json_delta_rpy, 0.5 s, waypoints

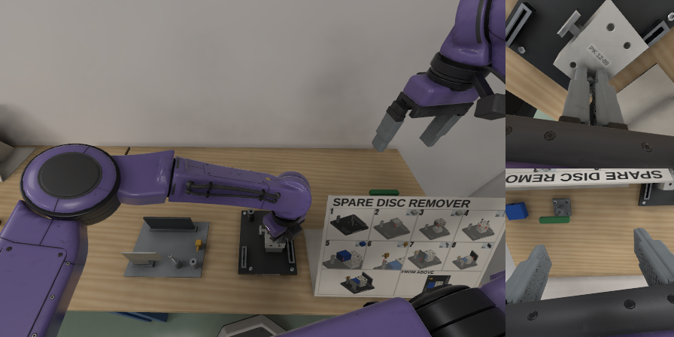R 353 -383 383, 0 0 -100, 10 99 0, 94. L 337 -150 97, 0 0 -100, 32 -95 0, 9. Base. Camera 125 -19 659, 63 -16 -76, -24 -97 0

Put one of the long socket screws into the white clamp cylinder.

{"right": {"position": {"x": 0.0, "y": -0.1, "z": -0.1}}, "left": {"position": {"x": 0.1, "y": -0.4, "z": -0.2}, "rotation": {"roll": 0.0, "pitch": 0.0, "yaw": -35.3}, "grip": 0.08}}
